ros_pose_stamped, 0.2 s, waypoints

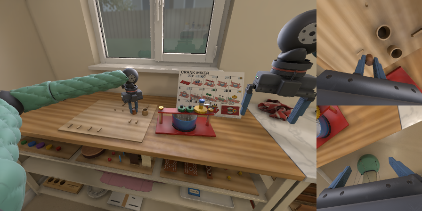R 556 -146 261, 0 0 -100, 0 -100 0, 110. L 696 416 76, 0 0 -100, 77 -64 0, 22. Base. Camera 145 36 462, 82 33 -48, 37 -93 0
right_pose: {position: {x: 0.5562, y: -0.1465, z: 0.2615}, orientation: {x: 1.000, y: 0.000, z: -0.001, w: 0.001}}
right_gripper: {position: 0.1100}
left_pose: {position: {x: 0.6957, y: 0.4159, z: 0.0757}, orientation: {x: 0.905, y: 0.426, z: 0.000, w: 0.001}}
left_gripper: {position: 0.0224}
base: {forward: 0.0000, left: 0.0000, turn_left: 0.000}

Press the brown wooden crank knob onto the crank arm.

right_pose: {position: {x: 0.5563, y: -0.1467, z: 0.2613}, orientation: {x: 1.000, y: 0.000, z: -0.001, w: 0.001}}
left_pose: {position: {x: 0.7043, y: 0.3789, z: 0.1039}, orientation: {x: 0.901, y: 0.434, z: 0.000, w: 0.001}}
left_gripper: {position: 0.0139}
